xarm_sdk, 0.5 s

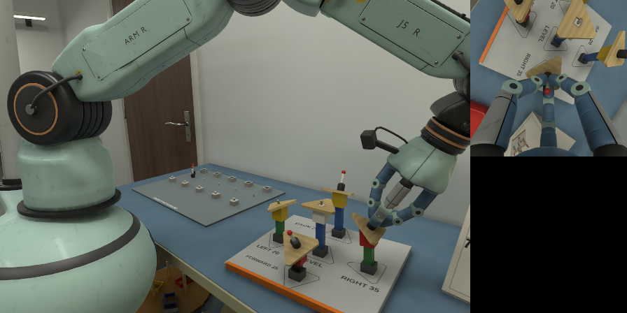R 344 -403 121, -6 48 -88, 99 12 0, 2, tips 0 -10 148, 6 4 148, -8 4 148. Base. Camera -153 -591 348, 66 72 -23, 73 -68 -4
arm.set_servo_cartesian([343.9, -402.8, 121.1, -179.9, -28.8, 97.1])
arm.set_gripper_position(12)
arm.move_thumb(0.0, -10.4, 147.8)
arm.move_index(6.4, 3.9, 147.9)
arm.move_middle(-8.1, 4.4, 147.7)
base.move(0.0, 0.0, 0.0)

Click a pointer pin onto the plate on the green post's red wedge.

arm.set_servo_cartesian([344.4, -409.6, 119.5, -179.7, -34.1, 97.1])
arm.set_gripper_position(0)
arm.move_thumb(0.0, -10.0, 142.7)
arm.move_index(7.1, 3.6, 144.5)
arm.move_middle(-5.4, 2.0, 143.6)
base.move(0.0, 0.1, 0.0)
